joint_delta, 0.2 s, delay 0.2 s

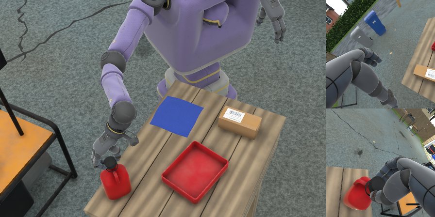R joints 66 59 -34 57 27 -99 79, 507 -690 981, 2 7 -100, -15 -99 -8, 33, tips 17 15 106, 26 63 107, 7 63 107. L joints 121 7 -82 93 78 -97 84, 482 -34 1191, 0 0 -100, -100 0 0, 83, tips 17 11 104, 26 -92 107, 7 -92 107. Torso joints 328. Camera 1289 -881 2112, -58 30 -75, 52 85 -6

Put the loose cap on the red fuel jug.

R475516504537508516487485t503528492i500480493m500488497
